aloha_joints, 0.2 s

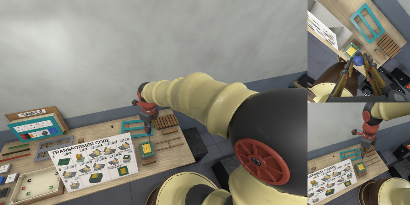R joints -16 -12 26 114 0 51 150, 417 115 1048, 0 0 -100, 73 -69 0, 31. Torso joints 195. Base. Camera 51 175 1684, 64 -15 -75, -22 -97 0
[-0.287, -0.204, 0.450, 1.997, 0.002, 0.892, 2.613, 0.23, 0.195, 0.000, 0.000, 0.000]

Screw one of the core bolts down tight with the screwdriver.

[-0.289, -0.205, 0.445, 1.993, 0.000, 0.902, 2.615, 0.19, 0.195, 0.000, 0.000, 0.000]
